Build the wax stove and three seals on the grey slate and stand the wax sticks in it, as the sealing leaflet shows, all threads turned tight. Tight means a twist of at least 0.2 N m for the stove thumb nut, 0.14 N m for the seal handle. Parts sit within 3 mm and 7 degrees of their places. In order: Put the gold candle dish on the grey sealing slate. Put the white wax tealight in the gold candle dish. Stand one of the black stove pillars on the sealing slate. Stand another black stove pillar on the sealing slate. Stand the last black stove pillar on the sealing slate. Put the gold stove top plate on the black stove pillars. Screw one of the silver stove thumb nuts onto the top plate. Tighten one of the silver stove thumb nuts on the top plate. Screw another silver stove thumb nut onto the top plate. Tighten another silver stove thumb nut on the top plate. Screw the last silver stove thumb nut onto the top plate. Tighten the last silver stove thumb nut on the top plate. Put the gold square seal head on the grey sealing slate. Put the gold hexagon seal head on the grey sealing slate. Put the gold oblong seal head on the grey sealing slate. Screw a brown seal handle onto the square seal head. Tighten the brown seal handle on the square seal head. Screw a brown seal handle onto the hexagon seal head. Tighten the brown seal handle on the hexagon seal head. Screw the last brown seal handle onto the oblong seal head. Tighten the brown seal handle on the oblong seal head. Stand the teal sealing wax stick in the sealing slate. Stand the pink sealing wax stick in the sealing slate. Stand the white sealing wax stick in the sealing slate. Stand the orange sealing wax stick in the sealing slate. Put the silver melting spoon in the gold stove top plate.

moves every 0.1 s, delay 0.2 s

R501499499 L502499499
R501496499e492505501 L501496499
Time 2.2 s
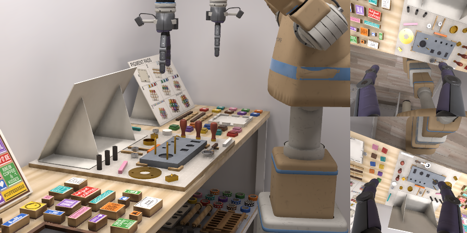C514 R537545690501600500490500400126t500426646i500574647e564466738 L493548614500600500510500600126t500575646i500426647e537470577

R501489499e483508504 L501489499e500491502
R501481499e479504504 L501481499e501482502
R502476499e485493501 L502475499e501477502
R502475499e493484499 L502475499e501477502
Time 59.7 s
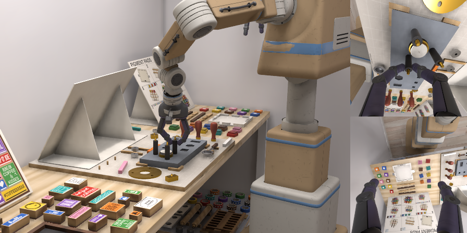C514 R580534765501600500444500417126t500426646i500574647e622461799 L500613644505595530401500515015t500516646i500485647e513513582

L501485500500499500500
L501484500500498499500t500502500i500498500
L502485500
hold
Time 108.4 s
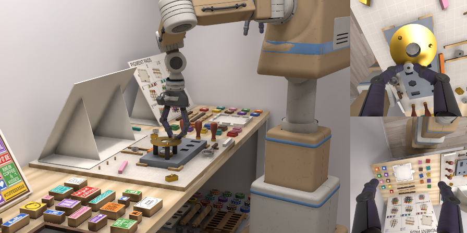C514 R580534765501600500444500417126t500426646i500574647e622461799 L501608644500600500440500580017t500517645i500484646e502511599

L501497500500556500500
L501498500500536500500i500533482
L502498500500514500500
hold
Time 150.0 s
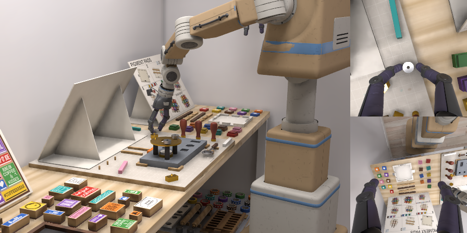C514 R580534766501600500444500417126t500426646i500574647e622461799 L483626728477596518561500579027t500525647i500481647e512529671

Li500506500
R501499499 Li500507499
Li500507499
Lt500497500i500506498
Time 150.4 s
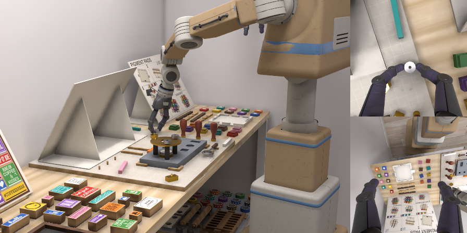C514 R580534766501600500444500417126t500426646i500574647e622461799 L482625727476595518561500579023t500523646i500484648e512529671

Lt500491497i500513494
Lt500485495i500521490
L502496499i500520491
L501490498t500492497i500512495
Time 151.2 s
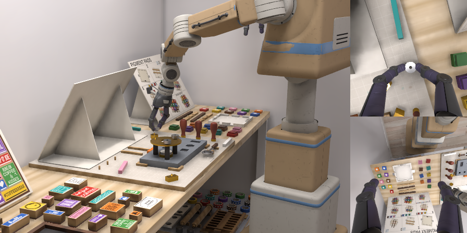C514 R580534766501600500444500417126t500426646i500574647e622461799 L483622726476596518560500580019t500522646i500487647e508525666

L503480441500495499500t500489496i500515493
L503481437500495499500t500488496i500518492
L503482436500494499500t500486495i500520491
L503483438499494499500t500485495i500522490e493484446
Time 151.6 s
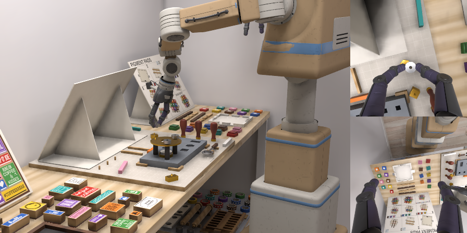C514 R580534766501600500444500417126t500426646i500574647e622461799 L483614705475595517556500583018t500522646i500487647e498519643

L503482436499494500500
L503481436499495500500
L503482437499495499500
L503482437499494499500
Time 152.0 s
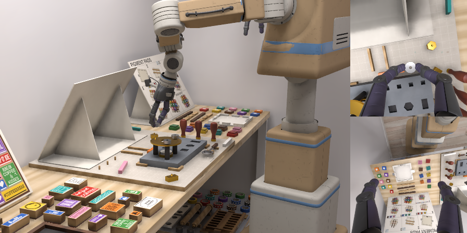C514 R580534766501600500444500417126t500426646i500574647e622461799 L484607680474595515549500587018t500521646i500487647e496513619

L503484440499494499500
L503485444500495500500
L503490454500496500500
L502495466499497500500
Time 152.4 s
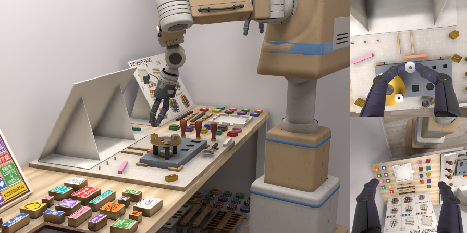C514 R580534765501600500444500417126t500426646i500574647e622461799 L485600654473595513542499591017t500521646i500487647e505509594

L502502479499498500500t500490497i500515494
L502508490t500494498i500509496
L501510497
L501508499i500510496
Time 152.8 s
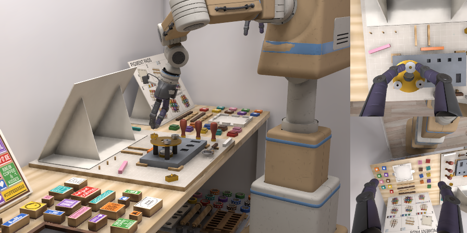C514 R580534765501600500444500417126t500426646i500574647e622461799 L485600642473595512539500592018t500522646i500487647e510509585

L501504499
L502501500
hold
hold
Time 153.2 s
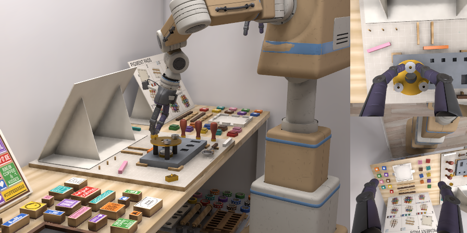C514 R580534765501600500444500417126t500426646i500574647e622461799 L485603641473595512539500592019t500522646i500487647e510510586

hold
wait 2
L502498502
hold
hold
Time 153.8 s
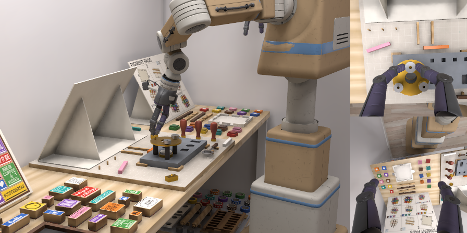C514 R580534765501600500444500417126t500426646i500574647e622461799 L485603642473595512538500592019t500522646i500487647e510510586

hold
L501499500501500503500
L500500499502500506500
L501501499502500505500
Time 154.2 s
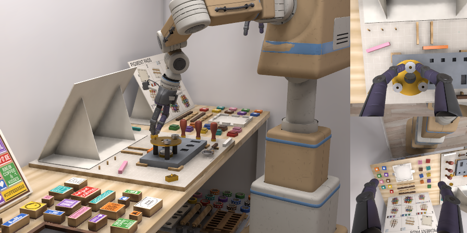C514 R580534765501600500444500417126t500426646i500574647e622461799 L485604642471595512538500592019t500522646i500487647e510510586

L501502499
L501503500
L501504500
L502504501
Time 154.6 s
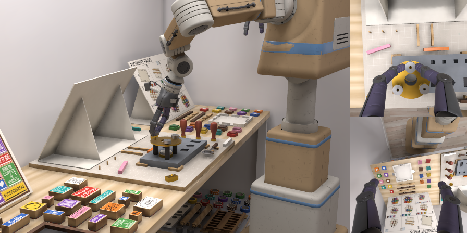C514 R580534765501600500444500417126t500426646i500574647e622461799 L485605641467594514538500592019t500522646i500487647e512511584

L502504500
hold
hold
hold
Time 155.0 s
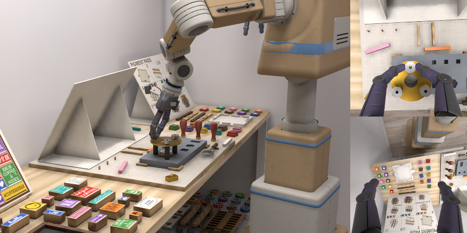C514 R580534765501600500444500417126t500426646i500574647e622461799 L485607641468594514538500592019t500522646i500487647e511512585

L501499501t500497499i500505498
Lt500499500i500501500
Lt500502500i500498500
Lt500505500i500496500
Lt500509500i500487500
Lt500506500i500487499
Lt500501500i500491499
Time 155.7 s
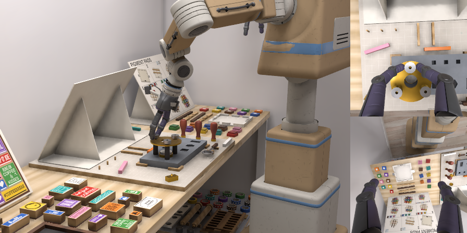C514 R580534765501600500444500417126t500426646i500574647e622461799 L485607641468594514538500592029t500527646i500481647e511512585

Lt500497500i500497500
L501498500499500497500
L500497501496500491500
L499496503493500485500i500501500e481493524
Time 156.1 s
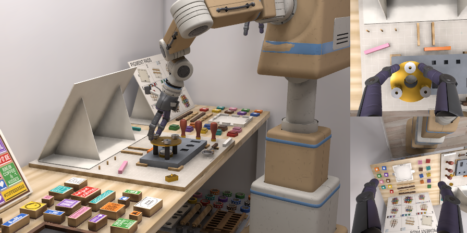C514 R580534765501600500444500417126t500426646i500574647e622461799 L485607641469594513539500592038t500527646i500473647e511512585

L499495504491500479500e477491533
L499495503492500480500
L500497502494500486500
L501499501496500492500
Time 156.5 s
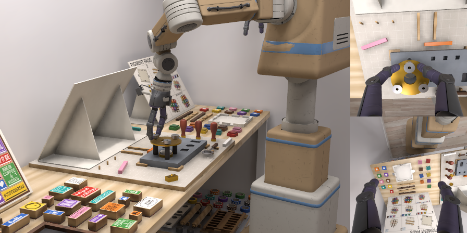C514 R580534766501600500444500417126t500426646i500574647e622461799 L484606642495600503539499592037t500527646i500473647e504509596

hold
hold
hold
hold
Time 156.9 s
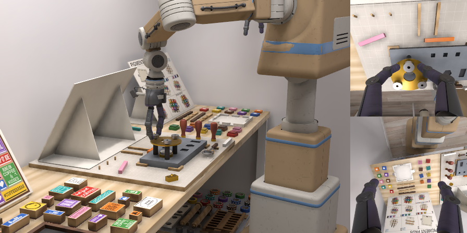C514 R580534765501600500444500417126t500426646i500574647e622461799 L485607642500600500539500592037t500527646i500473647e502509599

L501498501500476500500
L502498501500451500500
L502498500500439500500
L502498500500440500500
L501498500500439500500
